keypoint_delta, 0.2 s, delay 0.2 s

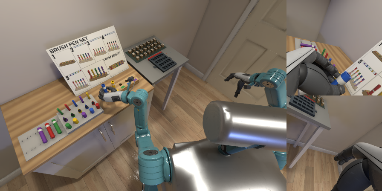R 557 602 492, 0 100 0, -10 0 99, 96, tips 15 -12 123, 21 106 124, 4 106 125. L -174 602 444, -51 41 75, 82 -1 57, 12, tips 15 -33 124, 21 -60 126, 4 -61 125. Base. Camera 742, 5 82 56, 100 -6 0

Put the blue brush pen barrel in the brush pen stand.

R500500500 L581536555486441510506441525t502483494i499512496m500504498 B500500500
